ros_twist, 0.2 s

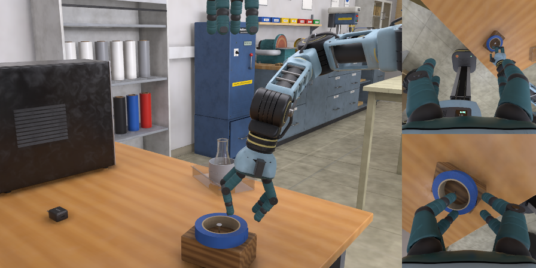R 404 -265 123, 22 -2 -98, -97 8 -22, 43, tips 19 -29 131, 19 30 131, -19 29 131, -19 -29 131. L 469 -83 491, 0 0 -100, 0 -100 0, 112, tips 19 66 131, 19 -66 131, -19 -66 131, -19 66 131. Camera 556 490 480, -8 -97 -25, -100 8 0

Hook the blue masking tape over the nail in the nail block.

right_twist: {linear: {x: -0.126, y: 0.011, z: 0.156}, angular: {x: 0.00, y: 0.00, z: 0.00}}
right_gripper: {position: 0.043}
right_thumb: {thumb_x: 0.000, thumb_y: 0.000, thumb_z: 0.000}
right_index: {index_x: 0.000, index_y: 0.000, index_z: 0.000}
right_middle: {middle_x: 0.000, middle_y: 0.000, middle_z: 0.000}
right_ring: {ring_x: 0.000, ring_y: 0.000, ring_z: 0.000}
left_twist: {linear: {x: 0.000, y: 0.000, z: 0.000}, angular: {x: 0.00, y: 0.00, z: 0.00}}
left_gripper: {position: 0.112}
left_thumb: {thumb_x: 0.000, thumb_y: 0.000, thumb_z: 0.000}
left_index: {index_x: 0.000, index_y: 0.000, index_z: 0.000}
left_middle: {middle_x: 0.000, middle_y: 0.000, middle_z: 0.000}
left_ring: {ring_x: 0.000, ring_y: 0.000, ring_z: 0.000}
